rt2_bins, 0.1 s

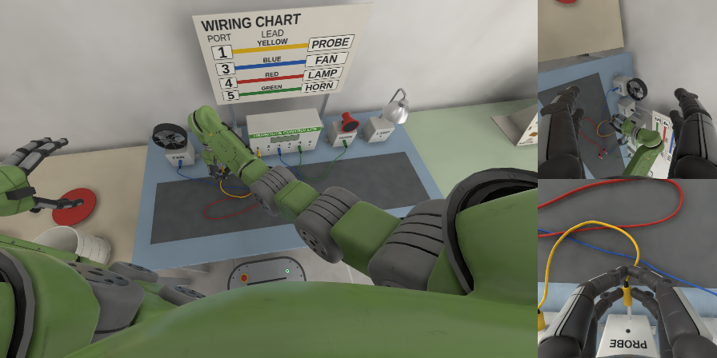R 508 115 58, -16 -1 -99, -6 100 0, 0, tips 18 -5 147, 18 6 148, -18 11 147, -18 -13 147. L 396 440 348, 70 -11 -71, 69 -15 71, 126, tips 18 74 147, 18 -74 147, -18 -74 147, -18 74 147. Base. Head -9 63. Camera 95 -7 775, 45 -7 -89, -15 -99 0

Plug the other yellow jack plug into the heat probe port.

0 130 129 127 128 127 121 255 128 128 128 128 128 128 128 128 128 128 128 128 128 128 128 128 128 128 0 128 128 128 128 128 128 128 128 128 128 128 128 128 128 128 128 128
